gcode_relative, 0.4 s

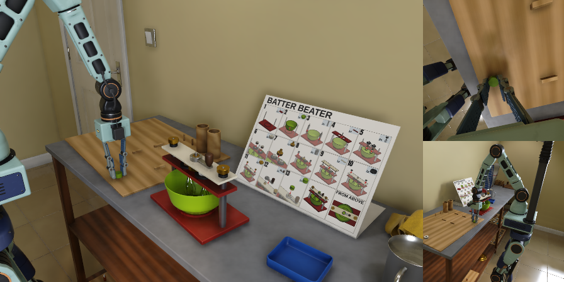R 392 34 32, 0 0 -100, 100 -10 0, 24. Base. Camera -59 -905 559, 63 67 -39, 73 -68 0

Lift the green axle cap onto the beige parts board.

G91 G1 X0.0 Y0.0 Z0.0 A0.0 B0.0 C0.0 S44.3
